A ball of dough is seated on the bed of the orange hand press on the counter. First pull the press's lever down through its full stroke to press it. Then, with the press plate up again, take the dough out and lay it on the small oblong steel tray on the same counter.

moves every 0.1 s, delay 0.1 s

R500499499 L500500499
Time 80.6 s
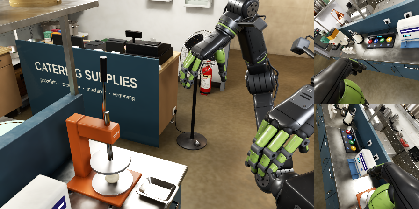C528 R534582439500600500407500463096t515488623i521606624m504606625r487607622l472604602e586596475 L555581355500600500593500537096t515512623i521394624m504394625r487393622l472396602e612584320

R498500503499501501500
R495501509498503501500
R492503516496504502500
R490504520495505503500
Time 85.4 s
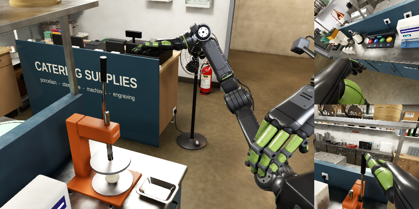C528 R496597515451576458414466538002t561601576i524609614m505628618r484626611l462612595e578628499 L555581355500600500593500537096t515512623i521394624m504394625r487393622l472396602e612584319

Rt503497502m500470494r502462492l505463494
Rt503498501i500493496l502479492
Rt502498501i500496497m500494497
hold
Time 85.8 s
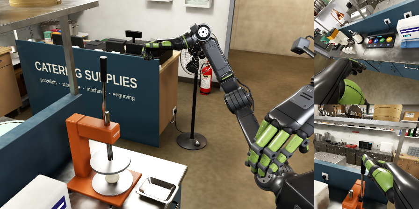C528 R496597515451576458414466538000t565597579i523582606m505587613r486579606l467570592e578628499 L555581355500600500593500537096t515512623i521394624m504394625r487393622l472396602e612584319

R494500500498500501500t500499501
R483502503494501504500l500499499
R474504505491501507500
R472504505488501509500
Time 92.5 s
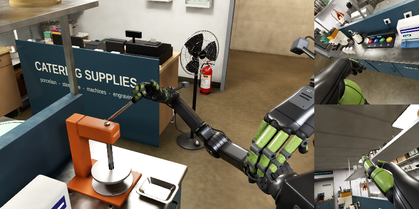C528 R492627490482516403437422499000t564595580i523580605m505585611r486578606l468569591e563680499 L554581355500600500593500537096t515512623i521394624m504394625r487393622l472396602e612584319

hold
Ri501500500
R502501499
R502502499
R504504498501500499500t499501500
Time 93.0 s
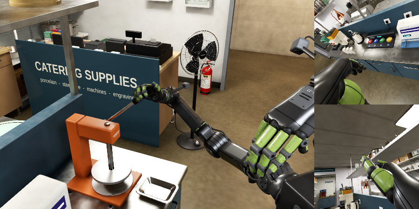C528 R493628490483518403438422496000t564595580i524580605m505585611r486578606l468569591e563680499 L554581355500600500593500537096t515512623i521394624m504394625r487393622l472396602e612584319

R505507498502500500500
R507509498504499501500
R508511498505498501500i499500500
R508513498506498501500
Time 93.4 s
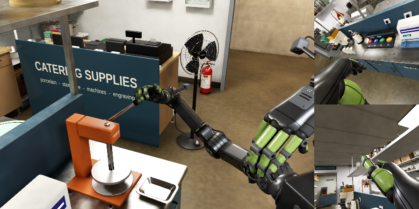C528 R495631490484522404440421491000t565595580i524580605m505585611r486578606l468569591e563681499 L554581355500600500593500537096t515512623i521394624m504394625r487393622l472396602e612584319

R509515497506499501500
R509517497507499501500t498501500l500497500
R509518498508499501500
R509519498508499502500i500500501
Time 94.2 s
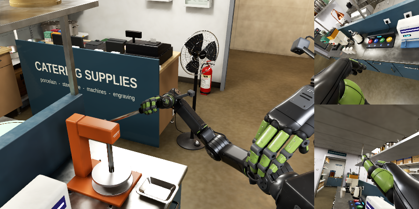C528 R501644488487543411448420469000t564596579i523581606m505585611r486578606l468569591e564684498 L555581355500600500593500537096t515512623i521394624m504394625r487393622l472396602e612584319

R505518499507500501500i501500499
R505517499507500500500e505504501
R504516498506500500500l500495499e507505501
R503514498505501500500i500499500
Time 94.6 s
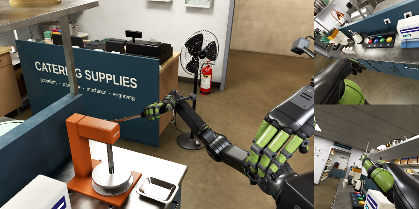C528 R503650488486552416452422459000t565595579i524581605m505585611r486578606l468569591e566685498 L555581355500600500593500537096t515512623i521394624m504394625r487393622l472396602e612584319

R502512498504501500500
R501509499
Rt497502501l501496499
hold
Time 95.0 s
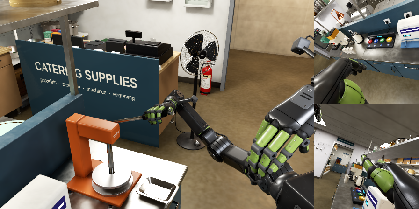C528 R504653488485556419454423455000t565595579i523580605m505585611r486578606l468568591e566685498 L555581355500600500593500537096t515512623i521394624m504394625r487393622l472396602e612584319

Rt496502501
Rt495502500
R500506499501502498500
R500508499502502498500i499499500
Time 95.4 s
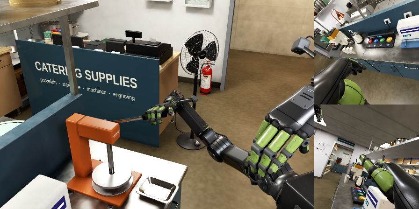C528 R504654488485557419454423455000t566595580i523580605m505585611r486578606l468568591e566686498 L555581355500600500593500537096t515512623i521394624m504394625r487393622l472396602e612584319

R501510499502501498500t493503500
R501510500502501499500
hold
hold
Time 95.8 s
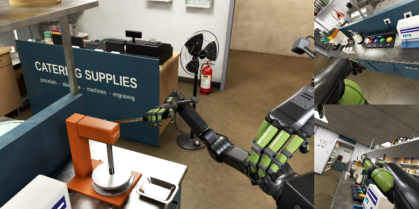C528 R505656488484559421456424452000t564595580i522580605m505585611r486578606l468569591e567686498 L555581355500600500593500537096t515512623i521394624m504394625r487393622l472396602e612584319

hold
R499507499501502498500i501500500
R500509499502502498500
R500510499502501498500t495503500
R500509499502501499500l501496499
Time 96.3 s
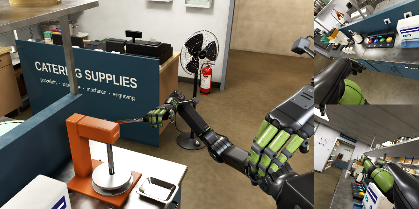C528 R505657488484561423456425450000t565595580i523581605m505585611r486578606l468569591e567686498 L555581355500600500593500537096t515512623i521394624m504394625r487393622l472396602e612584320

R499508499i500499501
hold
R499505499
Ri500499500
R499505499t493504500
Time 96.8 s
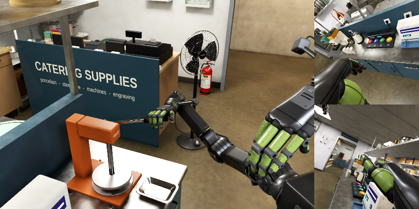C528 R505658488484562423457426449000t566595580i523581605m505585611r486578606l468569591e567687498 L555581355500600500593500537096t515512623i521394624m504394625r487393622l472396602e612584319

R499507499501502498500t492504500
R499509499502502498500
R499511499502502498500t492504500i500499499
R499511499502502498500t492504500
R499509499t491504500
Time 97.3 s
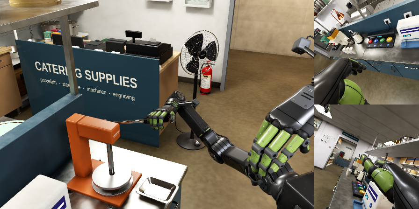C528 R506660489483564425458426447000t566595580i523581605m505585611r486578606l468569591e567687498 L555581355500600500593500537096t515512623i521394624m504394625r487393622l472396602e612584319

Ri500499500
Rt491504500
Rl501495499
R498506498
R498508498501502497500
R498509498502502498500i500498501
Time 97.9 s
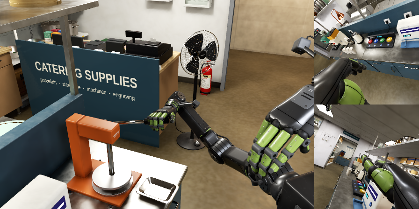C528 R506661489483565426459427446000t565596580i523581604m505585611r486578606l468569591e567688498 L555581355500600500593500537096t515512623i521394624m504394625r487393622l472396602e612584320

R498510499503503498500
R499510499t492503500
R498509499501502498500l501494499
hold
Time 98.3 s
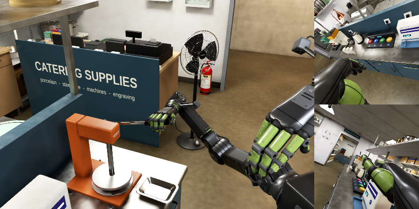C528 R506662489481567428459428444000t563596580i523580605m505585611r486578606l468569591e568688498 L555581355500600500593500537096t515512623i521394624m504394625r487393622l472396602e612584319

R498506499
Rt492504500
R498506499500502497500i500500499
R498508499501502497500
R498510499502502497500t493503501
R498511498502503498500
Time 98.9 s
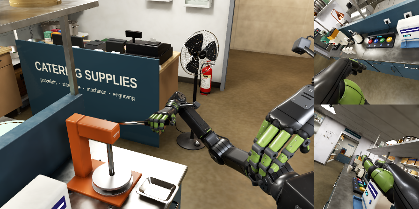C528 R506663489481568429460429443000t564596580i523580604m505585611r486578606l468568591e568688498 L555581355500600500593500537096t515512623i521394624m504394625r487393622l472396602e612584320

R498511498502503498500
R498510499t492504500l500496498
Ri500500501
hold
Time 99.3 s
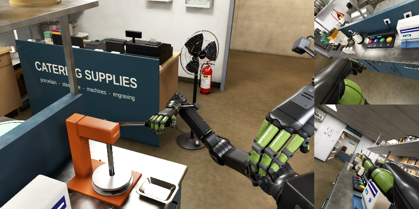C528 R506664489480569431460430441000t565595580i523581605m505585611r486578606l468569591e568689498 L555581355500600500593500537096t515512623i521394624m504394625r487393622l472396602e612584320

hold
R497508499501502497500
R497510500502502498500
R497511500502503498500 L498500499
R497511500502503498500t491504499l501496499
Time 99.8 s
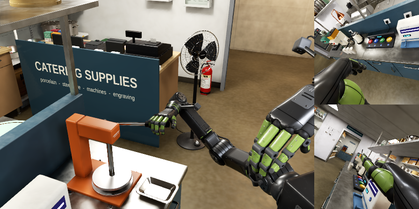C528 R506665489480571432461431439000t565595580i523581605m505585611r486578606l468569590e568689498 L555581355500600500593500537096t515512623i521394624m504394625r487393622l472396602e612584320

R497510500i500498500
hold
hold
Rt493504500l501495500
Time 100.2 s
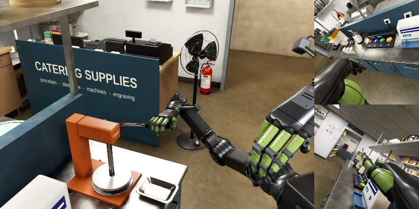C528 R506666489479572433461431438000t563596579i523581605m505585611r486578606l468569591e569690498 L555581355500600500593500537096t515512623i521394624m504394625r487393622l472396602e612584320

hold
R497509499501503497500t493504500i500498499e507503501
R497511499502503498500t492504500e509503502
R497512499502502498500e509504501
R497512499t491504500i500499500l500495498e508504501
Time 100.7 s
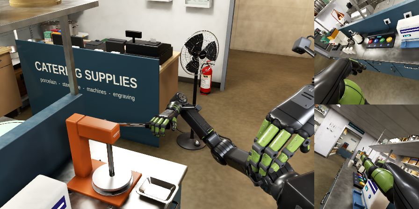C528 R506668489478573435462432437000t566595580i523580604m505585611r486578606l468569592e571689499 L555581355500600500593500537096t515512623i521394624m504394625r487393622l472396602e612584320

R497510499501503497500
Rt491504500
Rt491504500i500500501l501495499
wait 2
R497510499501503497500
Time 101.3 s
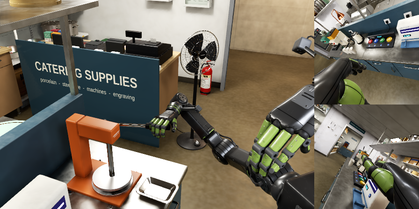C528 R506668489478574436462433436000t564596579i523581605m505585611r486578606l468569591e571689499 L555581355500600500593500537096t515512623i521394624m504394625r487393622l472396602e612584320

R496512499
R496512499502503498500t492503501
R496511500
R496510499i500498500
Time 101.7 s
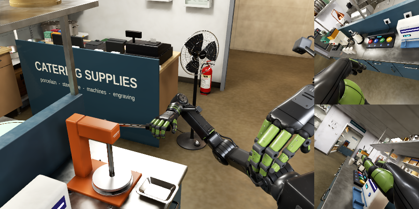C528 R506669489476575438463434435000t564596580i523581605m505585611r486578606l468569591e572690499 L555581355500600500593500537096t515512623i521394624m504394625r487393622l472396602e612584320

hold
Rl501495498
Ri501498500
hold
R497511499501503497500t492504500
R497513500502503498500l500495499
R497515500
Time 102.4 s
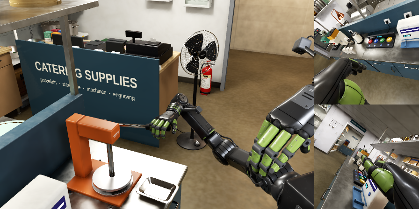C528 R506669490476575439463435434000t565596580i524581605m505585611r486578606l468569591e572690499 L555581355500600500593500537096t515512623i521394624m504394625r487393622l472396602e612584320

R497516499502503498500i500498500
hold
Ri500497500
hold
Ri500497500
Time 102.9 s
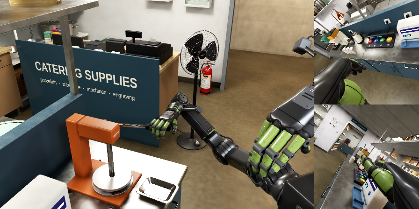C528 R506670490476576440463435433000t565596580i523581605m505585611r486578606l468569591e572689499 L555581355500600500593500537096t515512623i521394624m504394625r487393622l472396602e612584320

R497515499
R497512499499502497500
R497507499496502496500i500496500
R496501499494502495500
R495495499492502494500t491504500
R495490499490502494500
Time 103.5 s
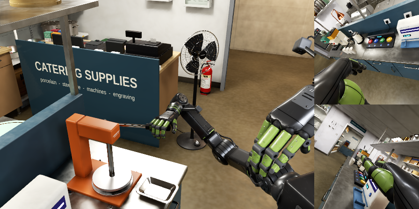C528 R507668489478574436462433436000t565595581i523579605m505585611r486578606l468568591e571689499 L555581355500600500593500537096t515512623i521394624m504394625r487393622l472396602e612584320

R495488500489502493500i500499500
R495487500489501493500t491505499
R494486500488501493500l501497499
R494487500488501493500t492505498i500500501l501498499
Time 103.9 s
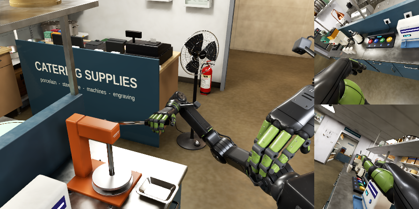C528 R506660488482566427458427445000t564595581i523579605m505585611r486578606l468566590e569686499 L555581355500600500593500537096t515512623i521394624m504394625r487393622l472396602e612584320

R494488501489501493500l501499500
R494491501491501494500
R495493501492501495500l501500500
Ri500500499
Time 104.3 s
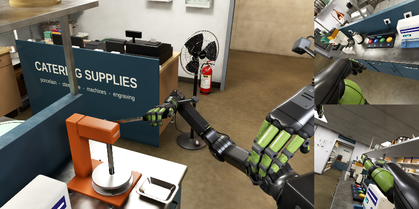C528 R504653487485558420454424454000t564596579i523580606m505585611r486578606l469566590e567685499 L555581355500600500593500537096t515512623i521394624m504394625r487393622l472396602e612584320

R497502502
Rl500500501
R498504501t492503500
Rl499500501
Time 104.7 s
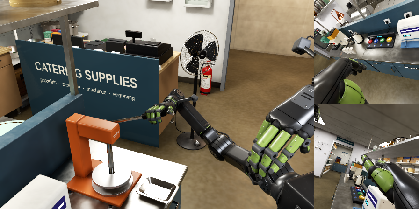C528 R504652488485556419453424456000t563597579i523580605m505585611r486578606l469568591e567684499 L555581355500600500593500537096t515512623i521394624m504394625r487393622l472396602e612584320

R498504501497501498500l499500500
R497500501495501497500t494502500e503501501
R496495502492500496500
R494492502491501496500t495502500
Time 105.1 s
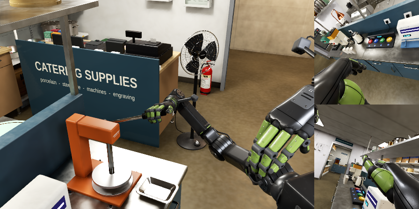C528 R504650488486553416452423459000t561597579i523580605m505585611r486578606l468569591e568684500 L555581355500600500593500537096t515512623i521394624m504394625r487393622l472396602e612584320

R493490502490501496500t496502501i501500501
R493488502489502495500t498501501
R492486502488502494500t496502500
R490484503488502494500t497502500i500499500
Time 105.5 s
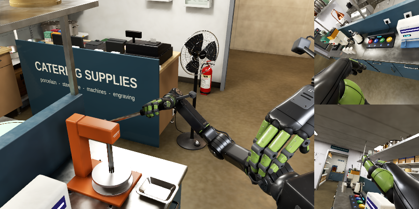C528 R501643488487543411447421470000t563596580i524581605m505585611r486578606l468569591e566682500 L555581355500600500593500537096t515512623i521394624m504394625r487393622l472396602e612584320

R489483503487503494500t497501500
R489482503486504494500
R488482504486504494500i499499500
R486480504486504494500t498501501
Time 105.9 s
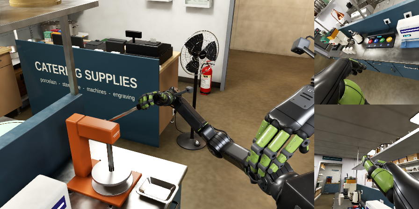C528 R497634489486528405442420485000t562597580i524581605m505585611r486578606l468569591e565680499 L555581355500600500593500537096t515512623i521394624m504394625r487393622l472396602e612584320

R485479504485505494500
R484479505485506494500t499501501i500499499
R484480506486507494500t498501500l500498499
R482480507486507493500t498501500
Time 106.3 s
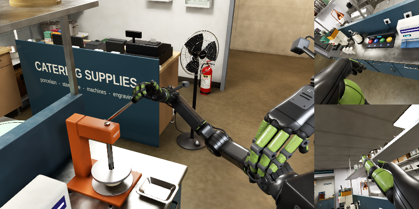C528 R490623491480512403436423504000t565596580i523580604m505585611r486578606l468569591e563678499 L555581355500600500593500537096t515512623i521394624m504394625r487393622l472396602e612584319

R481480507485508493500t498501500i500499500
R480480508486509494500t498501500
R480480508486509494500e494501497
R479481509487509493500e493499497
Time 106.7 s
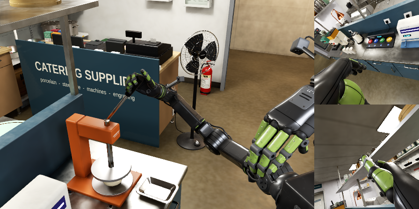C528 R481614494471496404431432524000t563596580i523580604m505585611r486578606l468569591e561676499 L554581355500600500593500537096t515512623i521394624m504394625r487393622l472396602e612584319

R479482509487510493500e497495501
R478483509488511494500t498500500i500500501e500493502
R478484509489511494500i500501501
R478486510490511494500t499500499
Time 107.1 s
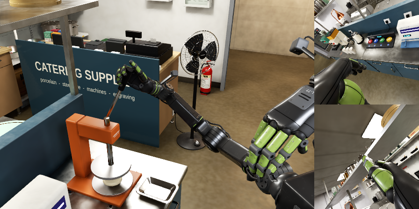C528 R470606497459484410430443543000t561597580i523580605m505585611r486578606l468568591e560672499 L554581355500600500593500537096t515512623i521394624m504394625r487393622l472396602e612584319

R478486510491511493500t502499500
R478487510491511493500t503499500l500499500
R479488509491511494500
R480490509493510494500
